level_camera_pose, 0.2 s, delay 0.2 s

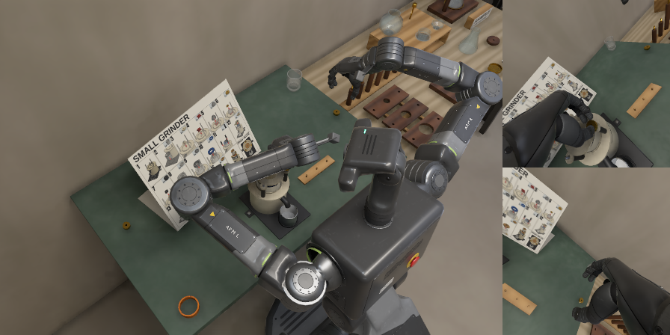R 277 987 984, 0 100 0, -71 0 71, 60, tips 15 9 125, 24 84 126, 6 84 126, -10 41 66, -21 39 60. L 98 1077 771, 1 100 0, 41 -1 -91, 11, tips 15 -35 124, 24 -60 125, 7 -61 125, -10 -40 66, -21 -39 60. Base. Camera 2078, -1 82 57, 100 1 0
R569747496500600500429500571060t500500500i500500500m500500500r500500500l500500500 L524769443501600500541499409011t500500500i500500500m500500500r500500500l500500500 B500500500

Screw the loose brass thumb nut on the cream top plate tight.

R569747496500600500429500570061r500500499 L524770443500600500591500458012t500502501i500501500m500501500r499500500l500499500
